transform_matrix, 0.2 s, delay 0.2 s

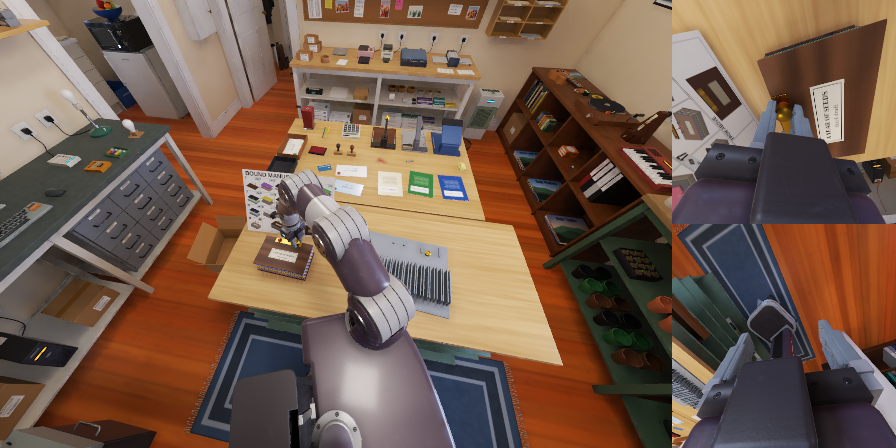R 254 -417 307, 1 -1 -100, -56 -83 0, 94. L -127 614 95, 1 0 -100, -77 -64 0, 24. Base. Head 80 53. Camera -48 74 923, 10 59 -80, 99 -17 0
right matrix: 0.829 -0.559 0.009 0.254 -0.558 -0.829 -0.008 -0.417 0.012 0.002 -1.000 0.307; gripper: 0.094
left matrix: 0.643 -0.766 0.006 -0.127 -0.766 -0.643 -0.002 0.614 0.005 -0.003 -1.000 0.095; gripper: 0.024
base: 0.000 0.000 0.000
head: 1.397 0.932

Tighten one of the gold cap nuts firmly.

right matrix: 0.829 -0.559 0.008 0.254 -0.558 -0.829 -0.009 -0.417 0.012 0.002 -1.000 0.307
left matrix: 0.643 -0.766 0.007 -0.128 -0.766 -0.643 0.005 0.614 0.001 -0.009 -1.000 0.094; gripper: 0.039
